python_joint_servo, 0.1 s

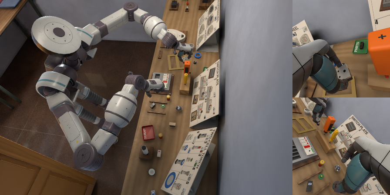R joints 119 49 -82 124 70 -70 46, 641 -47 256, 0 0 -100, 84 55 0, 42, tips 21 15 153, 21 100 155, 8 54 93. L joints 107 61 -83 105 47 -79 79, 792 367 134, 3 -1 -100, -86 -51 -2, 23, tips 21 -28 153, 22 -87 154, 9 -55 78. Torso joints 430. Base. Camera 845 -699 1335, -21 48 -85, 97 20 -13
right.servo_j([2.075, 0.847, -1.434, 2.168, 1.217, -1.217, 0.806])
right.gripper.move(0.042)
right.move_thumb(0.021, 0.015, 0.153)
right.move_index(0.021, 0.100, 0.155)
right.move_middle(0.008, 0.054, 0.093)
left.servo_j([1.865, 1.060, -1.448, 1.836, 0.825, -1.374, 1.383])
left.gripper.move(0.023)
left.move_thumb(0.021, -0.028, 0.153)
left.move_index(0.022, -0.087, 0.154)
left.move_middle(0.009, -0.055, 0.078)
torso.move(0.430)
base.move(0.000, 0.000, 0.000)

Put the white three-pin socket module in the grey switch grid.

right.servo_j([2.074, 0.846, -1.436, 2.168, 1.215, -1.216, 0.807])
right.move_index(0.022, 0.101, 0.154)
left.servo_j([1.849, 1.013, -1.440, 1.950, 0.811, -1.669, 1.725])
left.gripper.move(0.007)
left.move_thumb(0.023, -0.050, 0.147)
left.move_index(0.025, -0.065, 0.149)
torso.move(0.431)
